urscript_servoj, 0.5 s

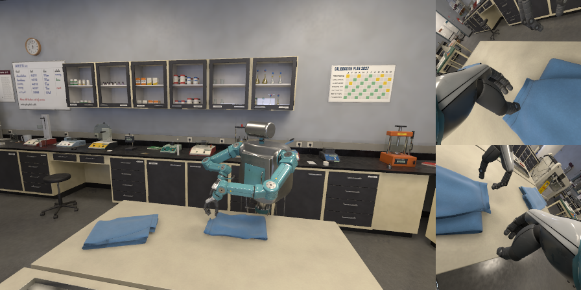R joints 56 45 -79 138 24 -97 85, 370 -147 117, -5 0 -100, 100 -4 -5, 34, tips 15 23 124, 21 71 125, 4 72 125. L joints 69 15 -71 72 73 -63 -22, 526 -2 102, -3 10 -99, -30 95 10, 34, tips 15 -22 125, 21 -71 125, 4 -71 125. Torso joints 339. Base. Camera 1289 960 778, -63 -76 -18, -77 64 1
servoj([0.9808, 0.7887, -1.3737, 2.4042, 0.4236, -1.6844, 1.4890]) # right
rq_move(166) # right
set_thumb([0.015, 0.023, 0.124]) # right
set_index([0.021, 0.071, 0.125]) # right
set_middle([0.004, 0.072, 0.125]) # right
servoj([1.1986, 0.2540, -1.2425, 1.2640, 1.2704, -1.0961, -0.3807]) # left
rq_move(165) # left
set_thumb([0.015, -0.022, 0.125]) # left
set_index([0.021, -0.071, 0.125]) # left
set_middle([0.004, -0.071, 0.125]) # left
set_torso([0.339])
set_base([0.000, 0.000, 0.0000])

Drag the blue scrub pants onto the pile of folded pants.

servoj([0.9668, 0.7209, -1.3569, 2.3389, 0.4033, -1.7038, 1.5451]) # right
rq_move(136) # right
set_thumb([0.015, 0.017, 0.124]) # right
set_index([0.021, 0.077, 0.125]) # right
set_middle([0.004, 0.078, 0.125]) # right
servoj([1.1903, 0.2567, -1.2287, 1.2436, 1.2929, -1.0980, -0.3846]) # left
rq_move(133) # left
set_thumb([0.015, -0.016, 0.124]) # left
set_index([0.021, -0.077, 0.125]) # left
set_middle([0.004, -0.077, 0.125]) # left
